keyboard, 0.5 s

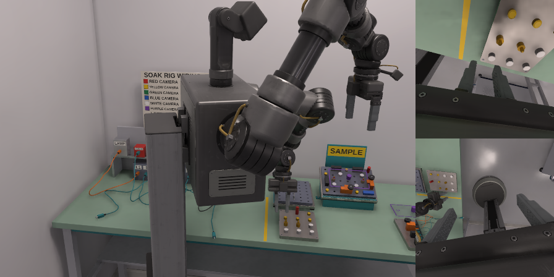R 441 325 1083, 0 100 0, 17 0 -99, 110. L 294 784 1374, -3 95 -31, 100 0 -9, 30. Base. Camera 883, 0 33 94, 100 0 0

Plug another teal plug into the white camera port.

R> w1 B -99 -4 4.9
